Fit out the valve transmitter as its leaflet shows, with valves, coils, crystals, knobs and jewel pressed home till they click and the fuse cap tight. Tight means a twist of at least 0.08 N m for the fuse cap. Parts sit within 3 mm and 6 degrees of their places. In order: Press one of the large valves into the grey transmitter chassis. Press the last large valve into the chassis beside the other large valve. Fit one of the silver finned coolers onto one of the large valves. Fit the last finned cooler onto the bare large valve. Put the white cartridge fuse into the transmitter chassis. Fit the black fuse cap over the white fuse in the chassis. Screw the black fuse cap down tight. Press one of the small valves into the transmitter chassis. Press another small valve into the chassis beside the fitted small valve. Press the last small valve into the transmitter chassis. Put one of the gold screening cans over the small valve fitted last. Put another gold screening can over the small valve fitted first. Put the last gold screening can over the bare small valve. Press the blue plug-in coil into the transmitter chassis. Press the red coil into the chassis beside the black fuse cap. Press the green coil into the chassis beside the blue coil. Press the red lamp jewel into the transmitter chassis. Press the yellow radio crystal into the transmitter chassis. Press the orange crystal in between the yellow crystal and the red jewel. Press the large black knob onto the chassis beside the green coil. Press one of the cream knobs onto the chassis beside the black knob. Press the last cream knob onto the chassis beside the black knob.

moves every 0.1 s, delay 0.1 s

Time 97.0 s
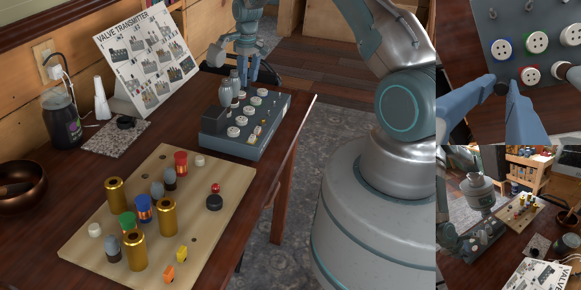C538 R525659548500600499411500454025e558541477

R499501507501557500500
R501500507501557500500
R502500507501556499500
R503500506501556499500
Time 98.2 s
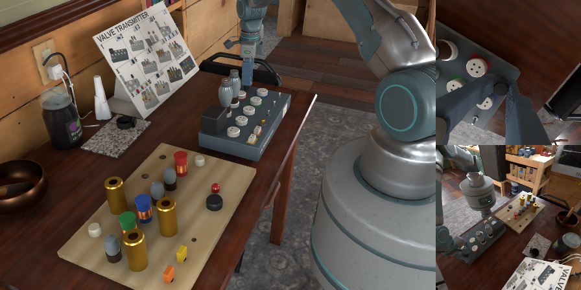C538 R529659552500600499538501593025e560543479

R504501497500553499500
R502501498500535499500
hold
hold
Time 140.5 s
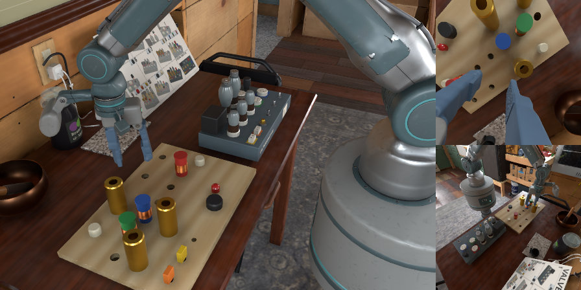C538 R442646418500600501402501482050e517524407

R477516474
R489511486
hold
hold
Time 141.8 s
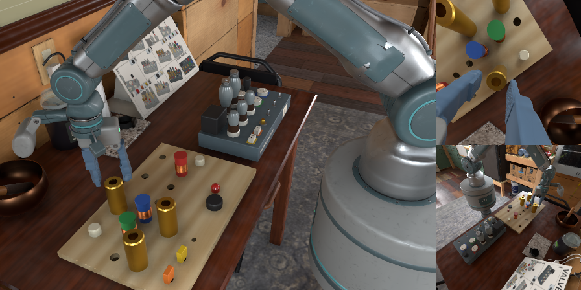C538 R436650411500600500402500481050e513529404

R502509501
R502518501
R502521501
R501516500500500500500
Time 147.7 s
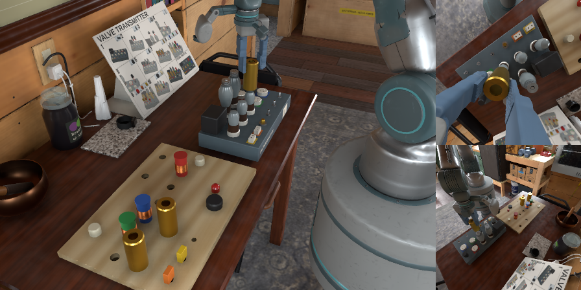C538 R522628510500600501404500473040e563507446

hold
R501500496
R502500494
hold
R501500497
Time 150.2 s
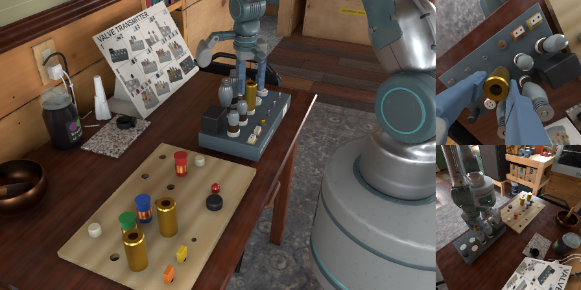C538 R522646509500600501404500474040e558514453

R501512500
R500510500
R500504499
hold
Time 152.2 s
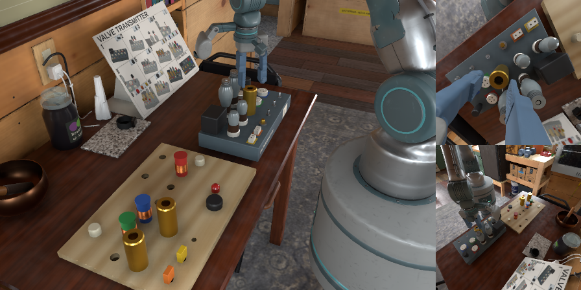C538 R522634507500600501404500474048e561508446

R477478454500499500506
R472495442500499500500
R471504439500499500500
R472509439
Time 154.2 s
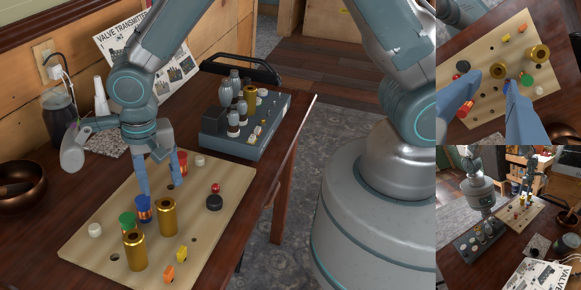C538 R464643390500600502406501466051e530511392

R477513447
R481516458
R487517472
R493512486499499501500
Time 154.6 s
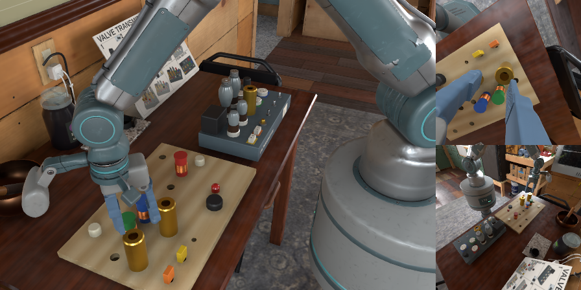C538 R456649372500600502406501465051e523519383

R498505495
hold
hold
hold
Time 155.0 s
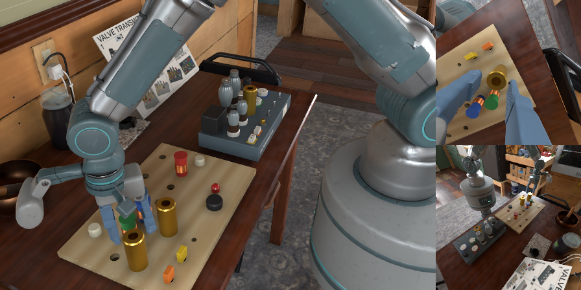C538 R455650371500600501406500465051e522520382

hold
R502500501
R502500502
hold
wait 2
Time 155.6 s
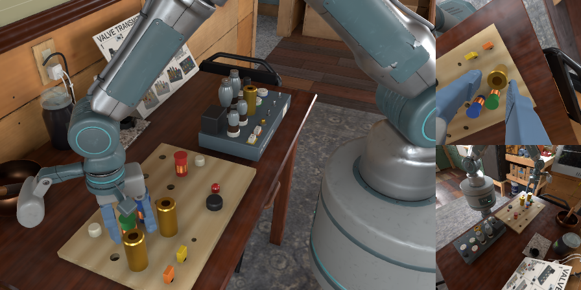C538 R455650371500600501406500465051e522519383

R502509500499500500500
R502516500
R501519501
R501515500
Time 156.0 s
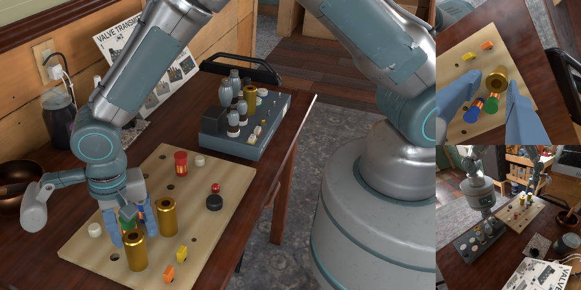C538 R455655371500600500406500465051e519522382

R502510500
R503505500
hold
hold
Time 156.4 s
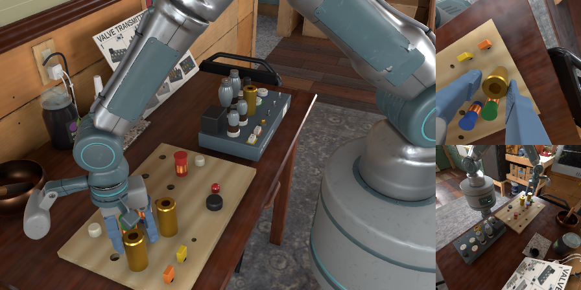C538 R455658371500600500406500465051e518523382

hold
R502500500500500500460
R502500500500500500460
R501500500500500500460
R501500501500500500460
R501500501500500500490
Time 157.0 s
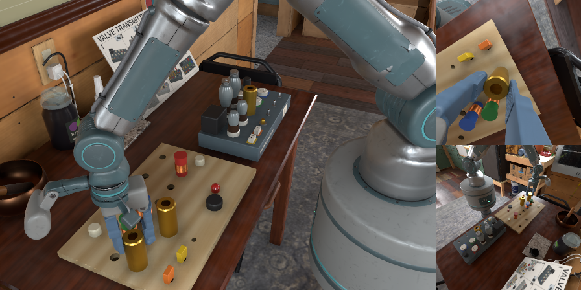C538 R455658371500600500406500465041e518523382

R502500500500500500490
R502498500500500500490
R502495500
R502491500
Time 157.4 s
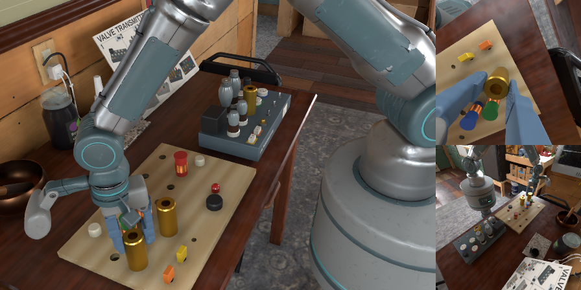C538 R456657371500600500406500465041e519523382

R502488500
R501489500
R501494500
hold
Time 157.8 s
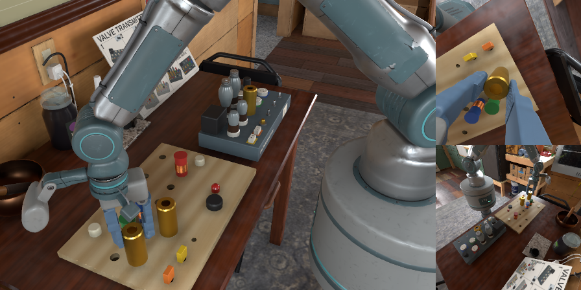C538 R456653371500600500406500465041e521520383

hold
R501486500
R502471502
R507457511500496501500
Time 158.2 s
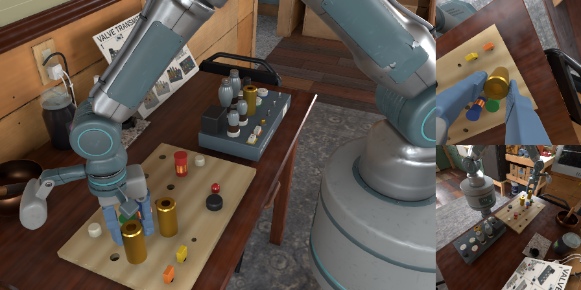C538 R456647371500600500406500465041e524517383

R514455524500491500500
R522462539500485500500
R529475550501481499500
R532486556501478499500
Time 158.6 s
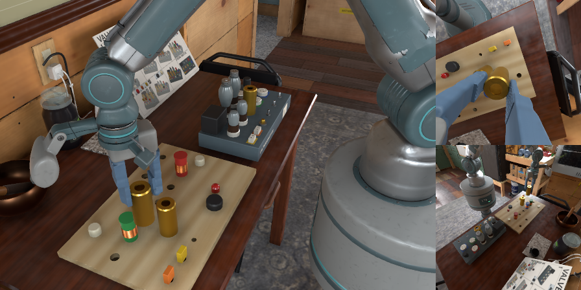C538 R464632386499600500415499447041e536506391

R532492557501477499500
R533496557501476499500
R535498558501476499500
R534497559501477499500
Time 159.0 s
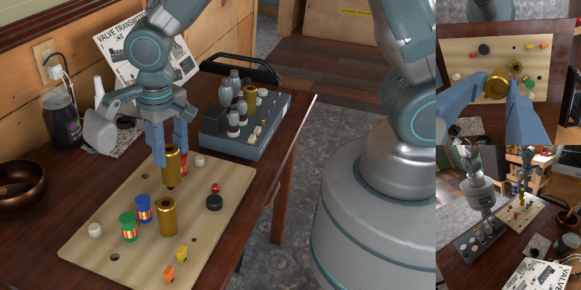C538 R477629409499600500438499422041e546500401

R532496560501477499500
R533495560501476499500
R535495559501476499500
R536495559501476500500
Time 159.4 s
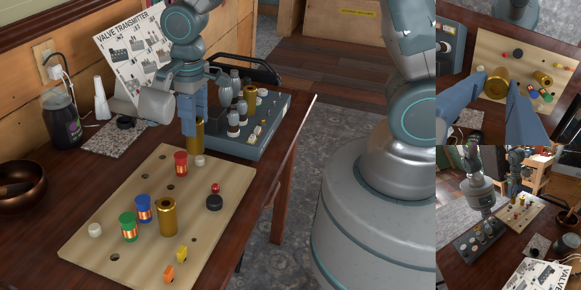C538 R490627433499600499467499406041e555497410

R537496560501477499500
R534496560501477499500
R531497559501477499500
R529499557502477499500
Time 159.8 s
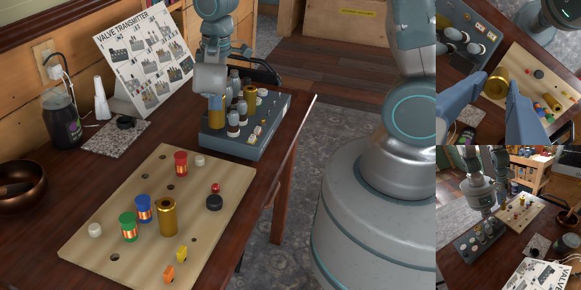C538 R504625457499600499500499400041e562496418

R528502553502478499500
R524507541501483499500
R519510529501488499500
R511509515
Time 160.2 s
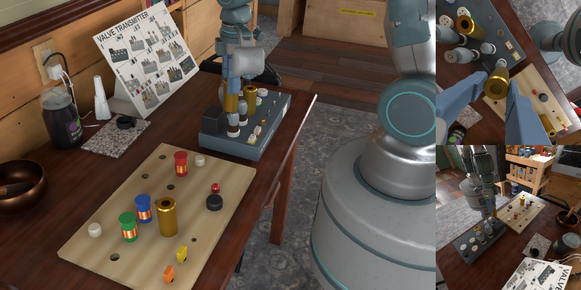C538 R514627474499600499525499403041e563498426

hold
hold
hold
hold
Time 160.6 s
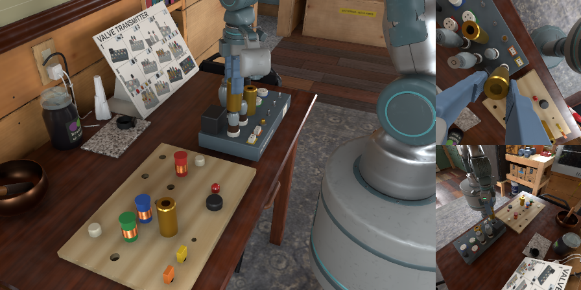C538 R515628476500600500527500404041e563498427

hold
R500501499
hold
hold
R500500499
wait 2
R501501497500499500500
R502502496
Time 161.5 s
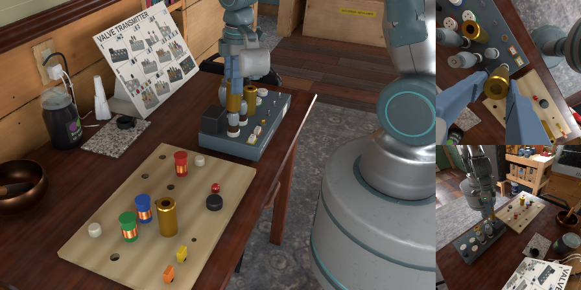C538 R515628475500600500527500404041e563498427

hold
hold
R501505499
R501510499
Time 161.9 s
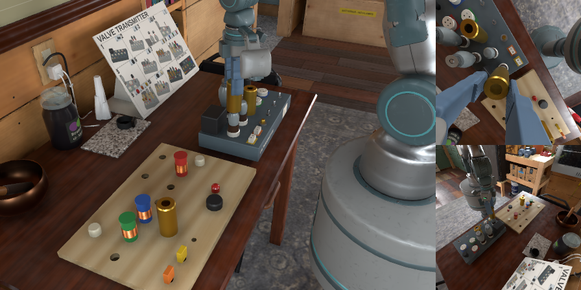C538 R515628475500600500527500404041e563498427

R501515499
R501518499
R501520498
R502520498
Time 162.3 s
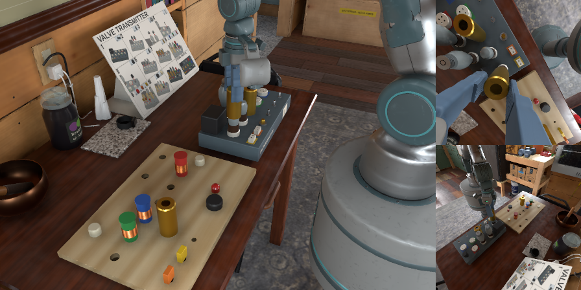C538 R515635475500600500527500404041e560501430

R501519499
R500518500
R499516501
R500513500
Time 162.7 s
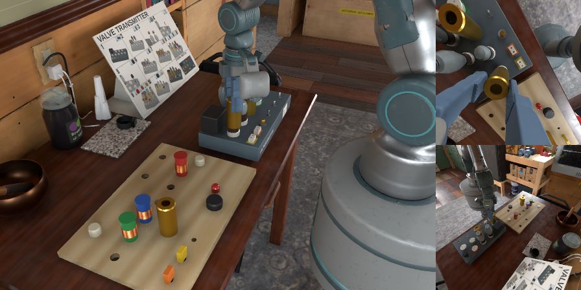C538 R515643475500600500527500404041e556504434

R500510500
R500509500
R500511499
R500513499
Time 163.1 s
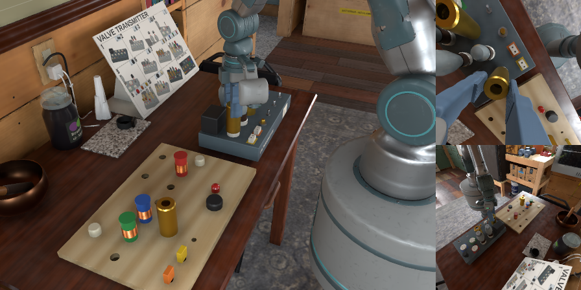C538 R515647475500600500527500404041e554506436

R500510499
hold
hold
R500500499
R499500499500500500514
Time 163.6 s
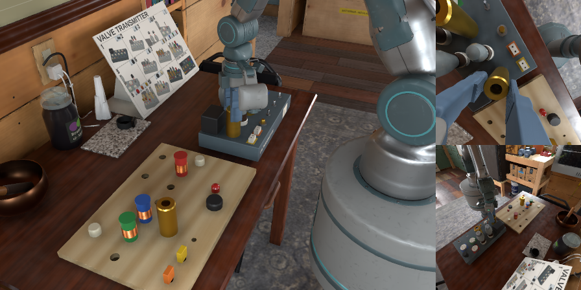C538 R515649475500600500527500404041e552507437

R499500499500500500507
hold
R501500499
hold
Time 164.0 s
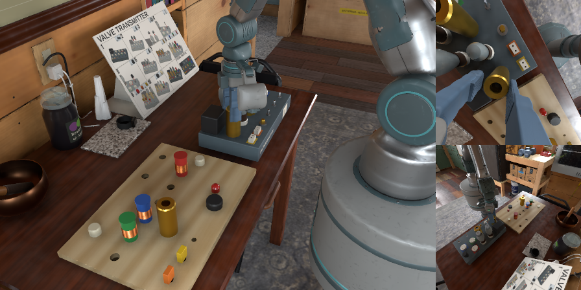C538 R515649475501600500527500404048e552507437

hold
R501498499
R503487499
R503473497500501500500
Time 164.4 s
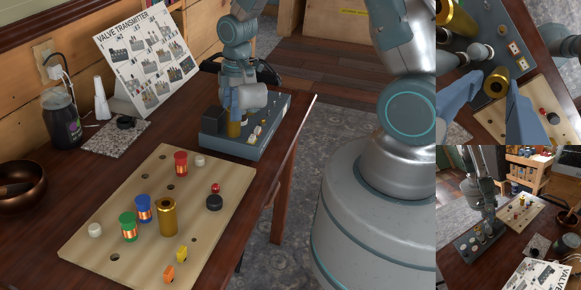C538 R515647475501600500527500404048e554506436

R497461488500506500500
R489459476500513500500
R478473460500522500500
R471491448500529500505
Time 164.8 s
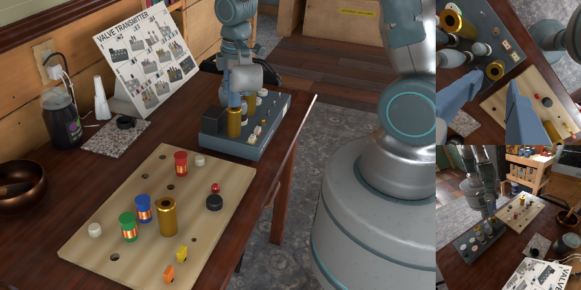C538 R511632466500600500510500400048e560499424

R466505442500532500500
R465510441500532501500
R466512440499532501500
R468512440499532501497
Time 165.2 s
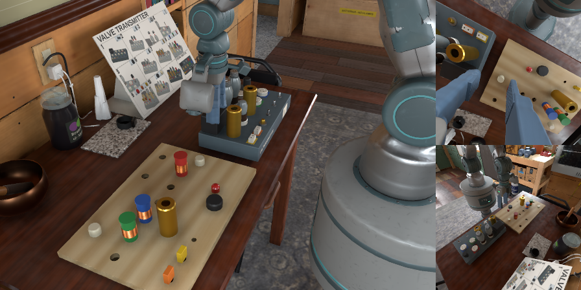C538 R497634442501600501465501406053e552499415

R468513441499532502500
R468515442499532502500
R468516442499532501507
R468516443499532501500
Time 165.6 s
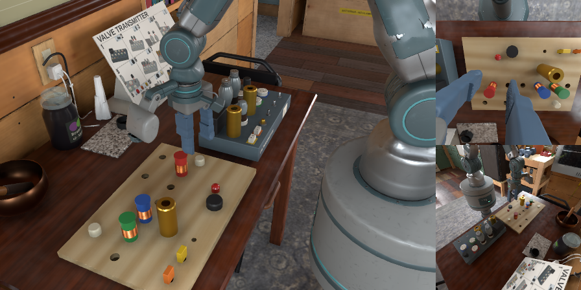C538 R483639419500600501427501432050e542503406

R468518443499531501500
R470520446499529501500
R477521457499523501500
R485519470499516501500
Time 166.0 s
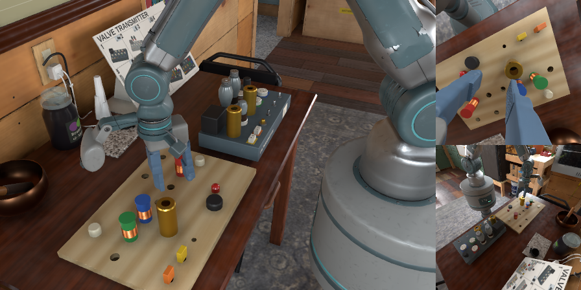C538 R470647398501600501406501466050e531510396

R494512485499508501500
hold
R501501499
hold
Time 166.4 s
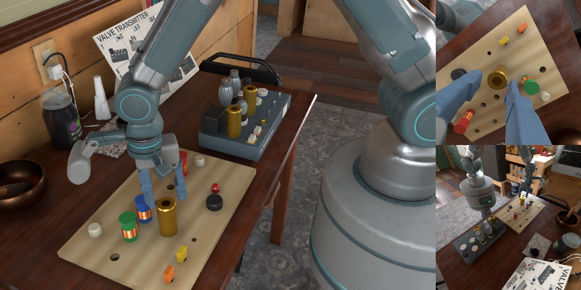C538 R469650394500600501404500473050e528512394

R501502500
R501509501500500501500
R501517501
R501521501
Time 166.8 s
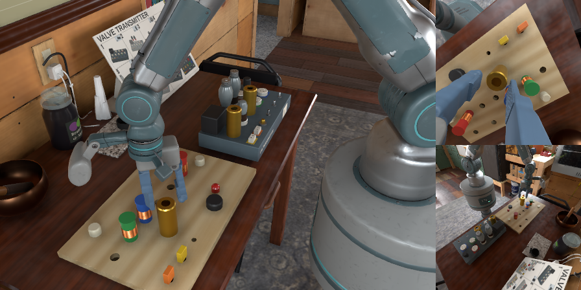C538 R469653394500600501404500473050e527514394

R500519500
R503512500
R504505500
R504501501
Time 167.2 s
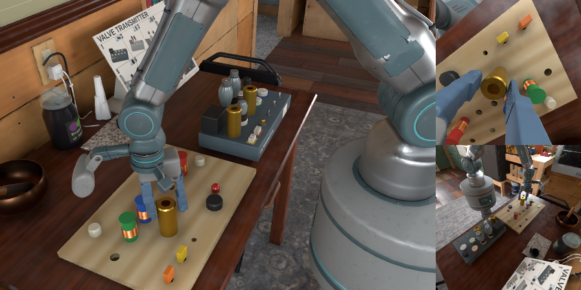C538 R469658394500600501404500473050e524517394

hold
hold
R501501500500500500460
R501500500500500500460
R501500500500500500460
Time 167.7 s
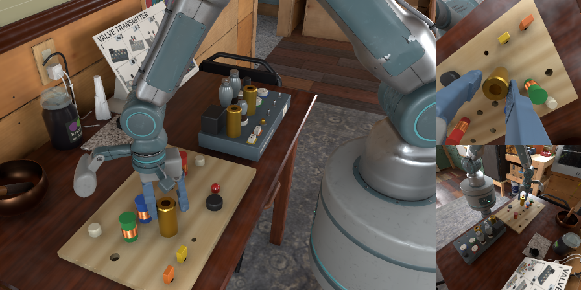C538 R469658394500600501404500473050e524517395

R501500500500500500460
R502501500500500500490
R502500500500500500490
R501500500500500500490
R501497500
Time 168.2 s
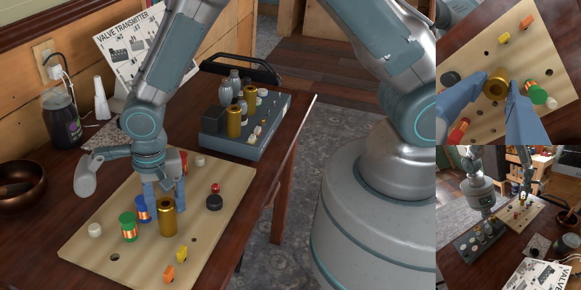C538 R469658394500600501404500473041e524517395

R501493500
R501488499
R501486499
R501490500
